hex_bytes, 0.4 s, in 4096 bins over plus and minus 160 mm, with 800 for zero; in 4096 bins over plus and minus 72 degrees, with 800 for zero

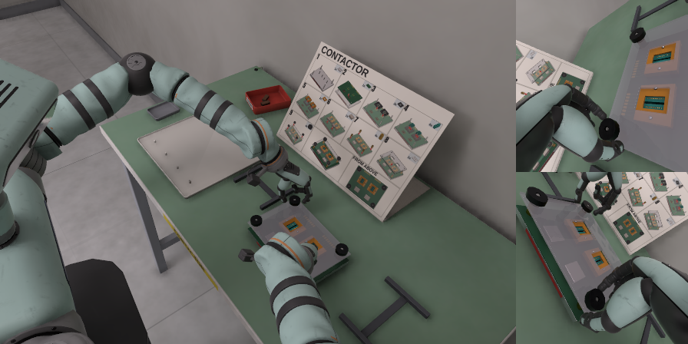R 87 729 438, 0 100 -1, 60 1 80, 22, tips 13 15 105, 13 63 105, 5 37 62. L 88 730 643, 0 100 -1, -100 0 6, 22, tips 13 -15 104, 13 -63 105, 5 -36 62. Base. Camera 1647, 0 70 71, 100 0 0

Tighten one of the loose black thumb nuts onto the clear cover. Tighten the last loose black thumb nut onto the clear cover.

7F080B7FD8027F93D8BA18008008008008008008008008007F180C7FF8017F53D8B9C800800800800800800800800800800800800
